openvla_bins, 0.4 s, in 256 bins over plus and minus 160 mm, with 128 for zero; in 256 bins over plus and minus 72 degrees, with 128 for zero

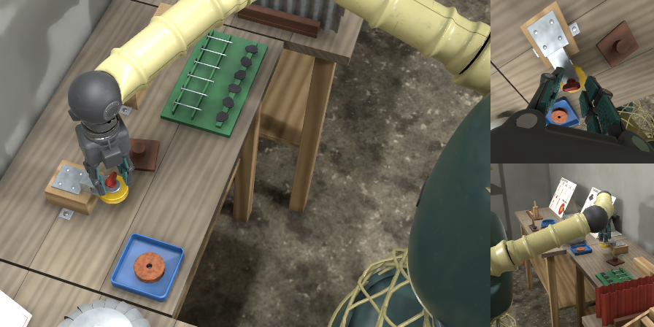R -253 22 1382, -4 56 83, 89 -36 29, 40. Camera 1277, 4 -56 -83

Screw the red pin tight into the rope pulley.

128 128 128 131 83 61 91
